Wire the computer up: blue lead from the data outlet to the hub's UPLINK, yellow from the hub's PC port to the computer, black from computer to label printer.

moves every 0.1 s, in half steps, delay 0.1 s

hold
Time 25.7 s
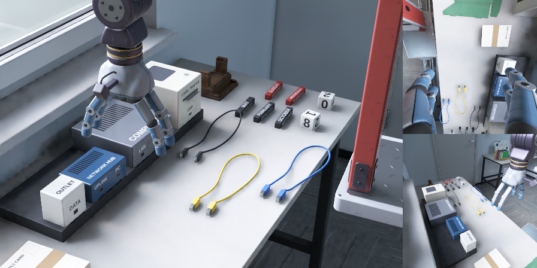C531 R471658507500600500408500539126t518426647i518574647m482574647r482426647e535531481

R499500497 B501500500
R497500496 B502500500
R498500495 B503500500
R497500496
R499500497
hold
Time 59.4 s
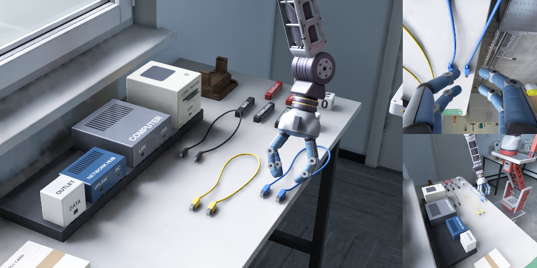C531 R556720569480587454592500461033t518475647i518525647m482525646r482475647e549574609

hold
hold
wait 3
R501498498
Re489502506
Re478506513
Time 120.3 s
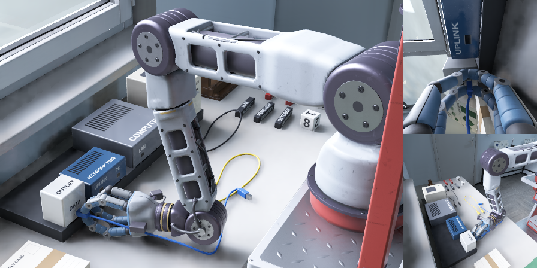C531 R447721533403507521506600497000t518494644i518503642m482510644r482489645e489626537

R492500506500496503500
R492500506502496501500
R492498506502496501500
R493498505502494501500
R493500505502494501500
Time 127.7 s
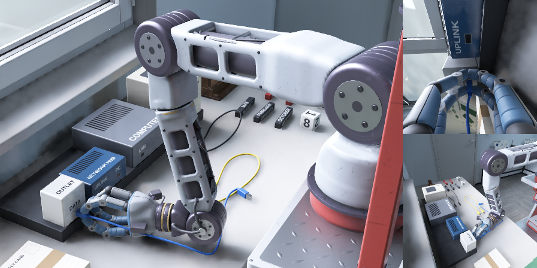C531 R447721533402506520505600498000t518494644i518503642m482510645r482488645e489626537

R496500502500502500500
hold
R495500503
hold
R493500505500500500500
hold
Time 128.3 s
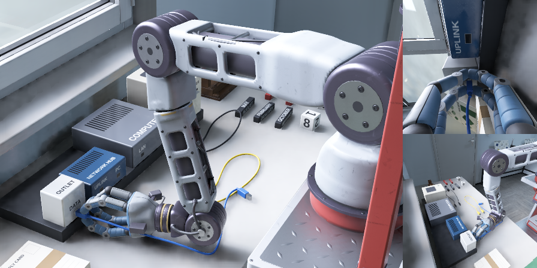C531 R447721533402506521506600498000t518494644i518503642m482510645r482488645e488626536

hold
R492500503
R490500505
R490498505
hold
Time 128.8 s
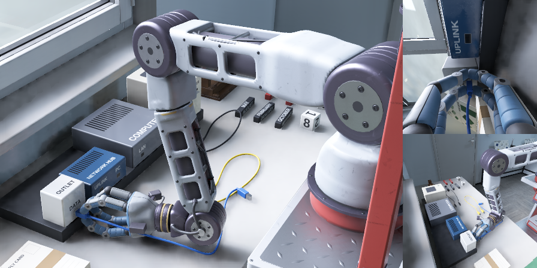C531 R446721533402506521506600498000t518494644i518503642m482510644r482489645e489626537

R489498506i500470478r500540473
hold
R489500506
hold
R489500506
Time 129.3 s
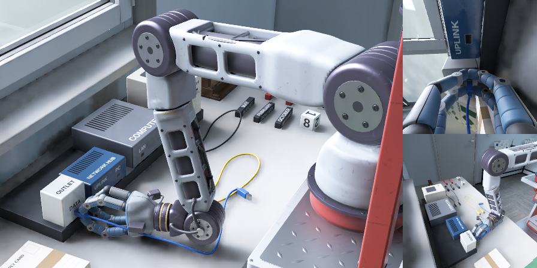C531 R446721533402506521506600498000t518494644i518503642m482510644r482489645e488626536

hold
hold
R489498506m500461474
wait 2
R488498508
hold
R500500500500500500500i500469478
Rm500461473
R497500500500502500500
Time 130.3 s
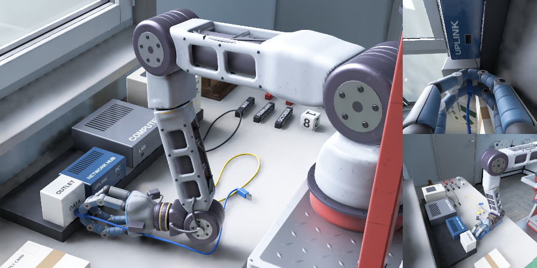C531 R446721533402506520506600498000t518494644i518503642m482510645r482489645e489626537

hold
hold
hold
hold
Ri500470478m500461473
hold
hold
Rm500461474r500539474
Ri500470479
hold
hold
hold
Rm500462474
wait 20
R499498502
R500498500
hold
hold
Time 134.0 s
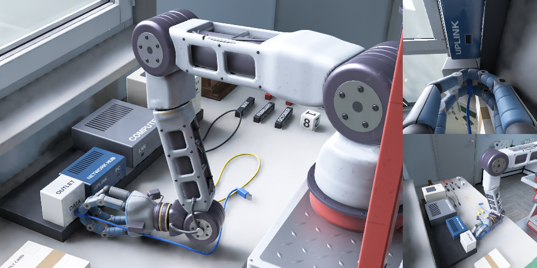C531 R446721533402506521506600498000t518494644i518503642m482511645r482489645e488626536

R501500498
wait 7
Rt500523485i500471479
hold
hold
Rt500524485i500470479m500461474
hold
R501498498
hold
hold
R501500498m500461474
Rt500523485i500471479m500462474
Rr500538474
Rt500523486i500471480
hold
Rt500523485i500471479
hold
hold
hold
hold
Rr500539474
hold
hold
hold
hold
hold
hold
Rr500538474
hold
hold
hold
hold
hold
hold
R500498500t500522487i500473482m500464477r500536477
Rt500512494i500486492m500477488r500524488
Rt500496501i500506502m500498499r500503499
R500496500t500489502i500515504m500506501r500494501
Rt500490502i500514504m500507501r500493501
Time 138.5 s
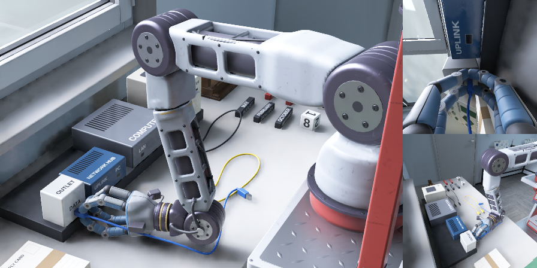C531 R446721533402506521506600498001t518490645i518507643m482513646r482488646e488626536

R502498501m500506501r500493501
R513498509m500504501r500496501
R528496516m500501501r500499501
R542490518m500499500r500501500
R551484515501500498500m500499500r500501500
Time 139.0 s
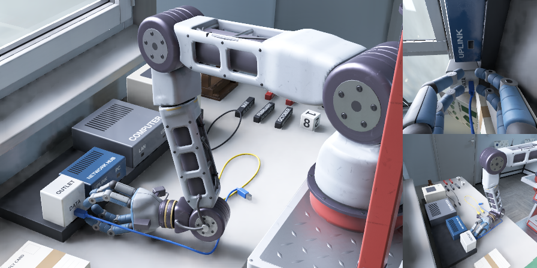C531 R451719535402506521506600498019t518483646i518517646m482519647r482482647e493625541

R554476515507494495500t500499500
R549472516514488493500i500501501r500499500
R552466519519482490500
R555464519522480487500t500499500i500502500m500501500
R558460521523478486500r500499500
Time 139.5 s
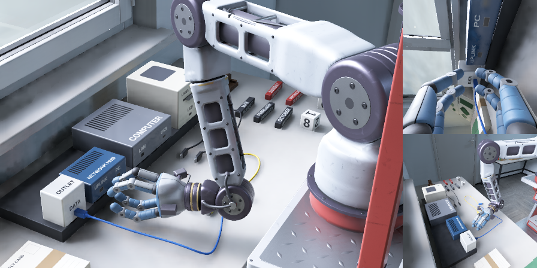C531 R464712539401511513512599511021t518482646i518519647m482518647r482481647e510616556

R555460519523478486500t500498501m500502500r500499500
R557458520523478486500t500499500i500501500r500499500
R552462519523478486500t500499500
R547474519523478491500
R537488516524478497500
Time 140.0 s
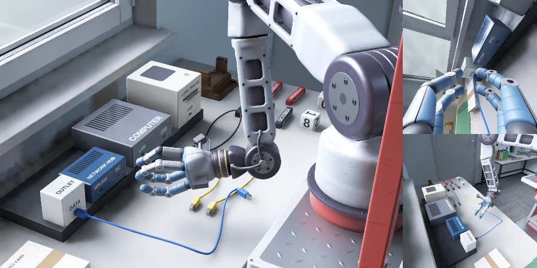C531 R477703543402521498519592533023t518480646i518520646m482520647r482480647e531598565

R531494516524476500500
R528494516526476501500
R528494516526478501500
R528496516526478501500
R529494515524478500500
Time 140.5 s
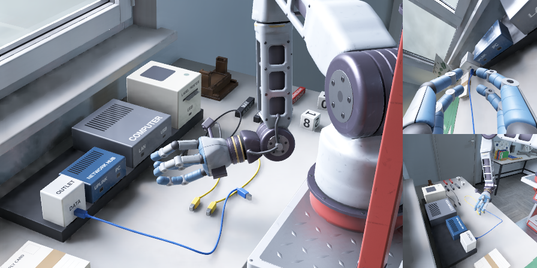C531 R485702547404522484510583555024t518480646i518520647m482520647r482480647e542594568

R529494515524476500500
R529494515526476501500
R529494515526478501500
R529492515526478501500
R529492515524478500500
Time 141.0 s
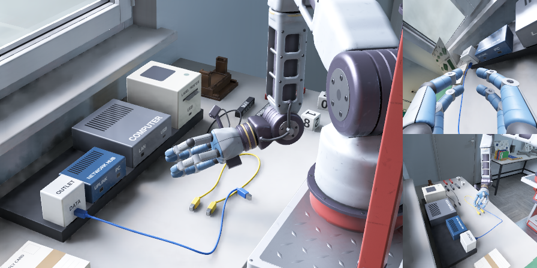C531 R492701550407526473499570571024t518480646i518520647m482520647r482480647e549591569

R530494518524478500500
R530494518526478501500
R528494516526476501500
R529494515526476501500
R529494515524478500500
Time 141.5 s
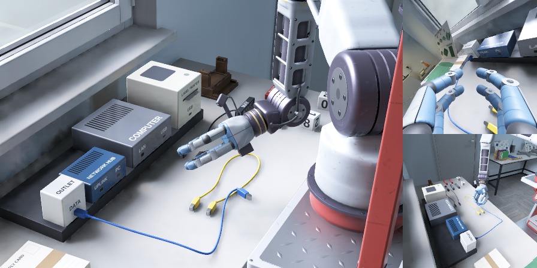C531 R499699554414533461483553583024t518480646i518520647m482520647r482480647e554585568

R527494515524480500500
R518496510516486500500
hold
hold
hold
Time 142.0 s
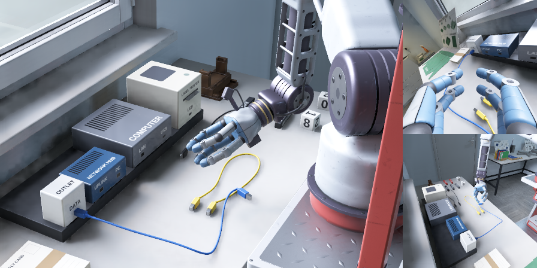C531 R504699556419538456473542587024t518480646i518520647m482520647r482480647e557582567

hold
R500502497498500496500
R504506493497498492500
R506510487491496486500
R510512482487496481500
R514516478485496474500
R519520475485496468500
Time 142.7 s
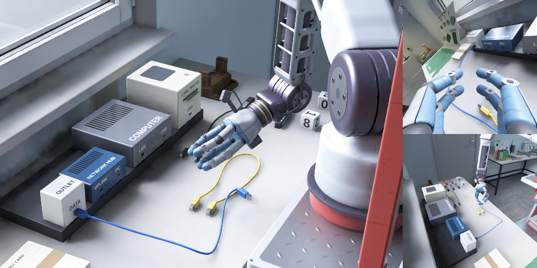C531 R506701553424544452476550583024t518480646i518520647m482520647r482480647e555580567

R524524473485496463500
R526526473484498457500
R532528475485500453500
R535528478488500450500
R540528484492502445500
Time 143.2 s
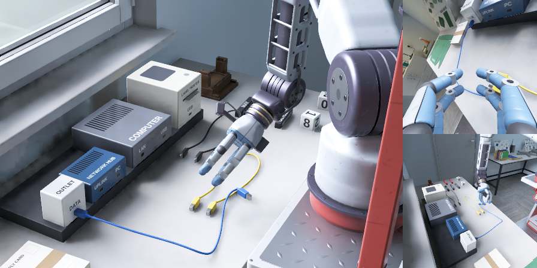C531 R513708546443560444495566575024t518480646i518520647m482520647r482480647e551577565

R542528489496506444500
R544526495499510443500
R543524505506512444500
R541522514510514445500
R535518520515516449500
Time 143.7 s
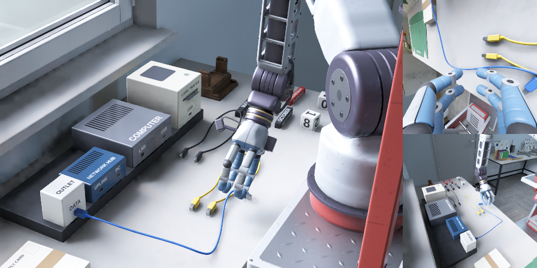C531 R525715545472580447532560573024t518480646i518520647m482520647r482480647e545572561

R532514528519518453500
R525510535524520460500
R518506537527522465500
R510502540528522471500
R503500542528522477500
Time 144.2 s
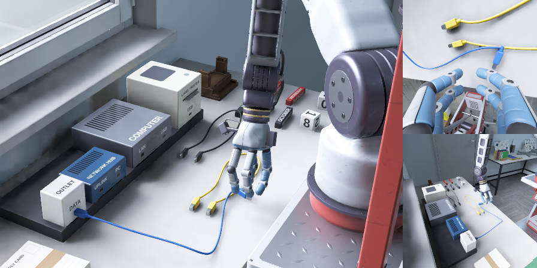C531 R532718554495594466561530573024t518480646i518520647m482520647r482480647e540566557

R497498543529522482500
R493496539528522490500
R488494535525520493500
R485492532522518496500
R484492528520514499500
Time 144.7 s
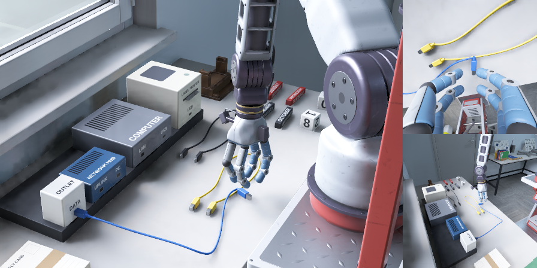C531 R531718564502599488576507565024t518480646i518520647m482520647r482480647e536562554

R486492522517512502500
R487494518511510502500
R490496512509508502500
R492498509
R497498503503502500500
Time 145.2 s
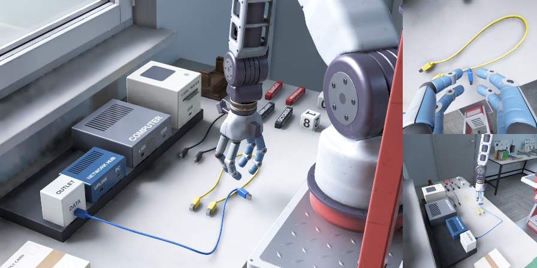C531 R527716569500600499582500558024t518480646i518520647m482520647r482480647e534561552

hold
hold
hold
R497504497500498500500
R494510495502496501500
R492516491502494501500
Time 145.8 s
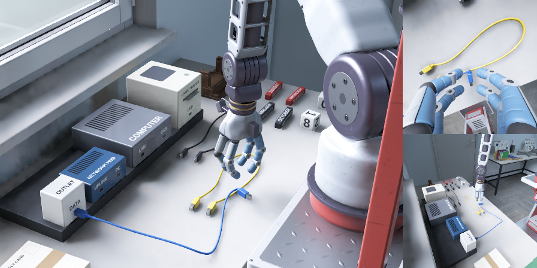C531 R527716569500600500582500558024t518480646i518520647m482520647r482480647e533561552

R492520488500492500500
R489522488500490500500
R488522490500490500500
R491524492
R494524498
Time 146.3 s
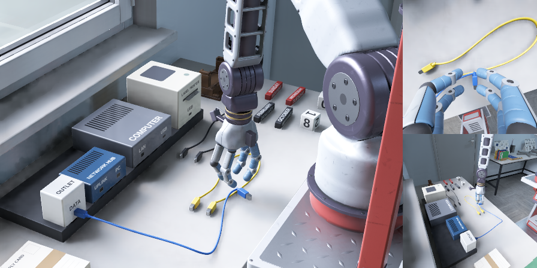C531 R525721567500600500578500563024t518480646i518520647m482520647r482480647e530565553

R497520500
R500514500
R500508500500498500500
hold
hold
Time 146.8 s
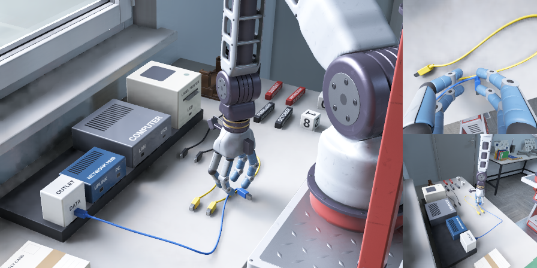C531 R524725567500600500576500565024t518480646i518520647m482520647r482480647e529569555

hold
R500502500
R498504499
R498506499
hold
hold
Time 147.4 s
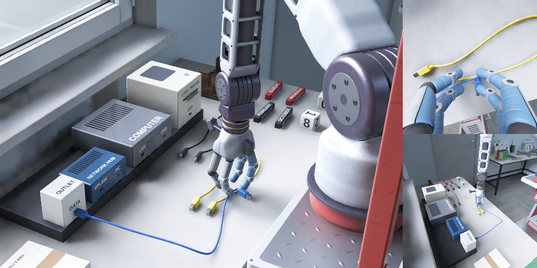C531 R523726566500600500576500565024t518480646i518520647m482520647r482480647e529570555

R501502498
R502504501
hold
R500504500
hold
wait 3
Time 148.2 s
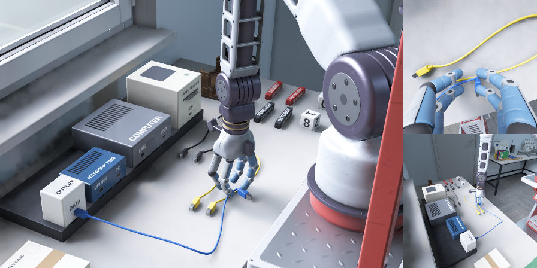C531 R524726567500600500576500564024t518480646i518520647m482519646r482480647e529570555

hold
Rm500502501
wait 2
R502504501
R503504503
R505502504
R506502502
R507502504m500504502
R506502505m500505502
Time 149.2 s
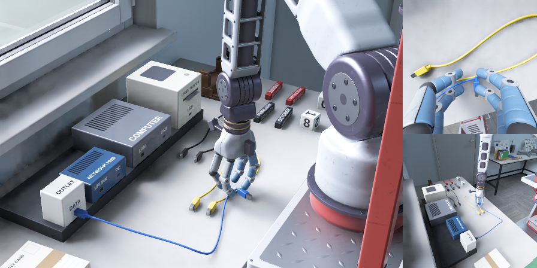C531 R525726567500600500576500564024t518480646i518520647m482518646r482480647e530570556

R506504505
R505504504
hold
hold
R500502500m500499499
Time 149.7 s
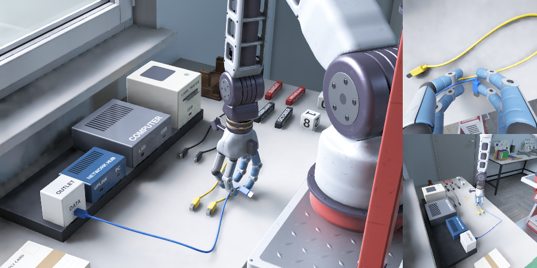C531 R526727568500600500576500565024t518480646i518520647m482523648r482480647e531570556

hold
Rm500498499
hold
Rm500498500
hold
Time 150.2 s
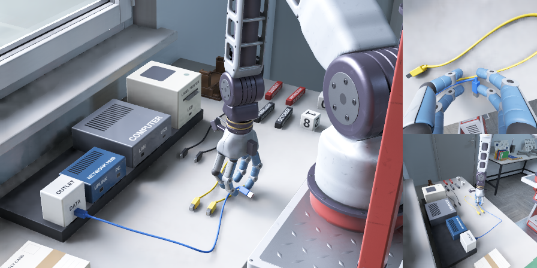C531 R526727568500600500576500565024t518480646i518520647m482522647r482480647e531570556

Rm500498500
Rm500497499
R502502501
R503502503
R505504504
R505504504
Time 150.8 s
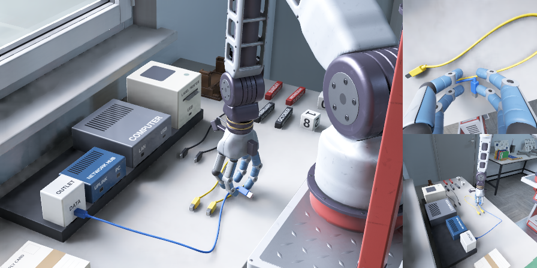C531 R526727569500600500576500565024t518480646i518520647m482519646r482480647e531571557

R505506504m500501501
R506504505
R506504505
R506504505
R505504504
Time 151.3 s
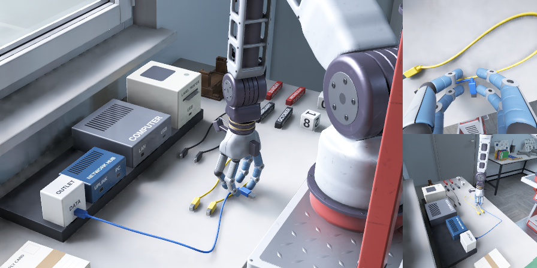C531 R528728570500600500576500565024t518480646i518520647m482520647r482480647e532572558

R505504504
R503502503
R503500503
hold
hold
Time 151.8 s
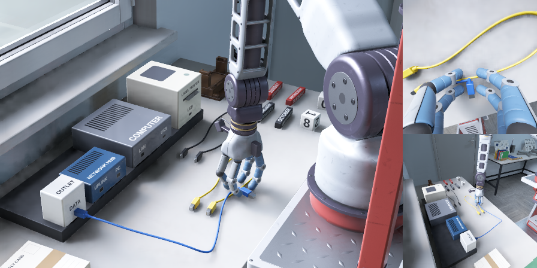C531 R528729570500600500576500565024t518480646i518520647m482520647r482480647e533572558

hold
R500502500500496500500
R500502500500492500500
R499504502500490500500
R499504502500490500500
R497506500500490500500
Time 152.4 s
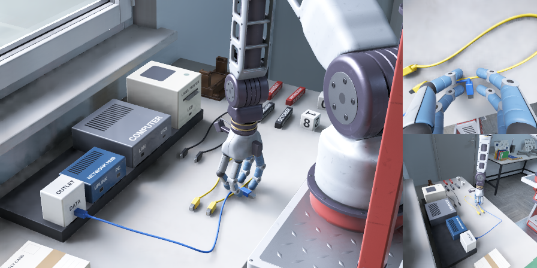C531 R528729571500600500573500568024t518480646i518520647m482520647r482480647e533573558

R497504500500490500500
R499504502500492500500
hold
hold
Rt500501500i500498500m500498500r500502500
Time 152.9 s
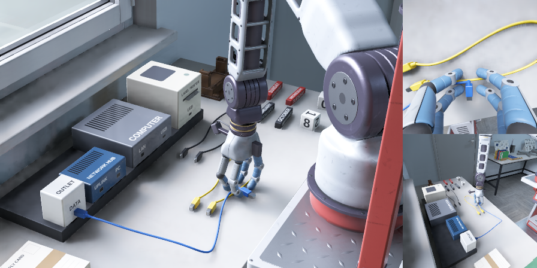C531 R528730571500600500569500573023t518480646i518520647m482520647r482480647e533573558

Ri500499500
Rt500509497i500486495m500486495r500514495
Rt500521491i500471486m500470485r500530485
Rt500530484i500459475m500459474r500541474
Rt500519490i500474484m500467481r500533481
Rt500492505i500510507m500505503r500495503
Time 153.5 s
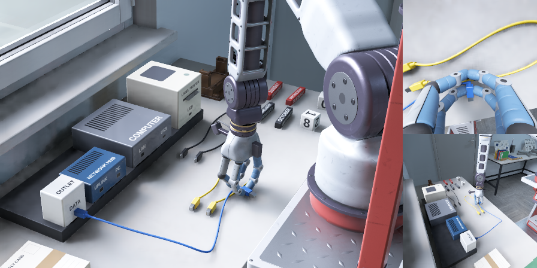C531 R528730571500600500569500573000t518493642i518502640m482512644r482488644e533574559

Rt500496505i500509507
Rt500493503i500510505m500503501r500497501
Rt500505498i500494497m500489496r500511496
Rt500517491i500476487m500472487r500527487
Rt500525486i500465478m500463478r500537478
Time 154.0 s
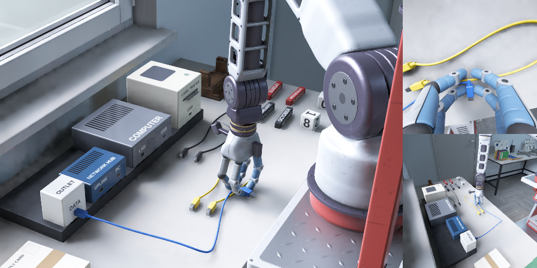C531 R528730571500600500569500573000t518492644i518504643m482512645r482487645e533574559

Rt500523487i500469479m500462476r500539476
Rt500520488i500472482m500465478r500536478
Rt500519489i500475484m500467480r500534480
Rt500517491i500477486m500469483r500531483
Rt500515491i500479487m500471484r500529484
Rt500515492i500480488m500472485r500528485
Rt500514493i500481489m500473486r500527486
Rt500513493i500482490m500474487r500526487
Ri500483490m500475487
Rt500512494i500483491m500475488r500525488
Ri500484491m500476488r500524488
Ri500484492r500524489
R500494500t500511494i500485492m500477489r500523489
R499486502t500517491i500478486m500470483r500530483
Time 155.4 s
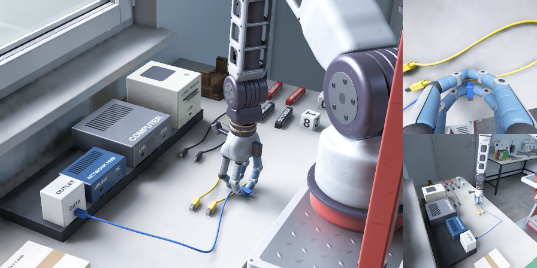C531 R528730571500600500569500573000t518492644i518503643m482512645r482487646e533573558

R496476502500498500500t500519489i500475483m500467480r500533480
R493470502500496500500t500527481i500464471m500456467r500544467
R489470501500486500500t500528481i500463470m500455466r500545466
R484478497497474500500t500528480m500455465r500546465
R478484494497466500500i500464470
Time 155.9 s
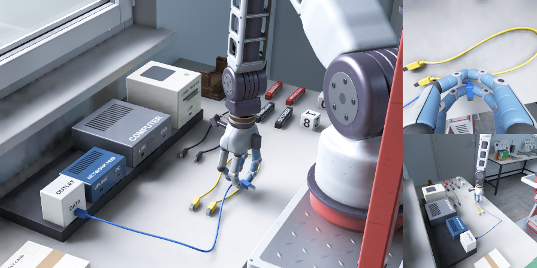C531 R526724571500600500564500577000t518493644i518502642m482511645r482488645e532568555

R474486493497464500500
R475488492497464500500
R475488492496464499500
R475488492496464499500
R474486491497464500500
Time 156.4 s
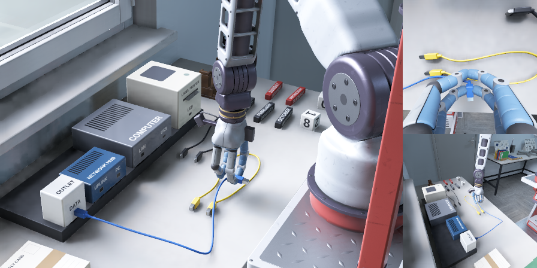C531 R521721569500600498540502592000t518493644i518502642m482511645r482488645e529566553

R475486492497464500500
R475486492497464500500
R474486493497464500500
R475486492497464500500
R475488492497464500500
